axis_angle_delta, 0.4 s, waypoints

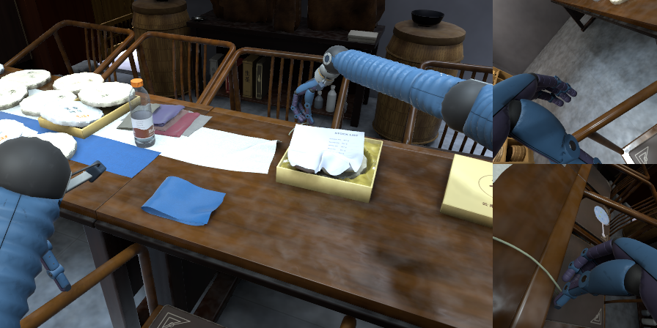R 609 -1067 13, -10 3 -99, 96 -27 -11, 21, tips 15 24 144, 23 60 142, 6 60 142, -10 60 137. L 776 -96 181, 0 0 -100, -100 0 0, 116, tips 15 27 139, 23 -111 142, 6 -111 142, -11 -111 137. Camera 312 160 652, 33 -77 -55, -92 -39 0

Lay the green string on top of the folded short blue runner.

right position: -0.1 -0.2 -1.2; rotation: -0.45 -0.10 -0.89 0.3; gripper: 2.1; thumb: 0.0 0.0 0.0; index: 0.0 0.0 0.0; middle: 0.0 0.0 0.0; ring: 0.0 0.0 0.0
left position: 0.0 0.0 0.0; rotation: -0.77 -0.62 -0.13 0.1
